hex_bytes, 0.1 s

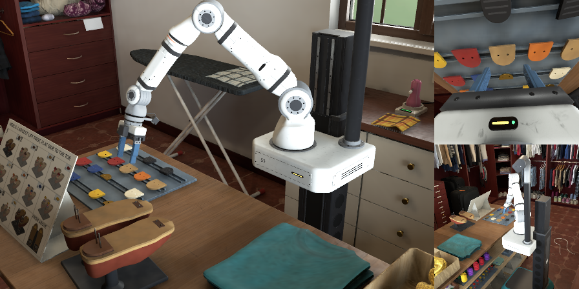R -338 735 1563, -24 94 -24, 68 -1 -73, 70. Base. Camera 806, -1 41 91, 100 2 0

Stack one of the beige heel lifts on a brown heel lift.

8008008008008008005D0800800800
